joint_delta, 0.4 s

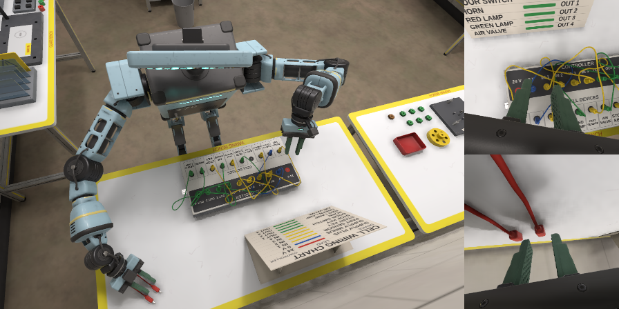R joints 94 46 -71 54 -59 42 -60, 730 -352 33, 60 54 -59, -67 74 0, 28. L joints 137 64 -80 122 -85 88 -140, 474 266 283, 40 -15 -90, -35 -94 0, 28. Torso joints 380. Base. Camera 795 -128 1056, -42 20 -88, 31 95 7

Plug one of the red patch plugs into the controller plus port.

R494461510444509508466500 L499500500500500500500500 B500500500
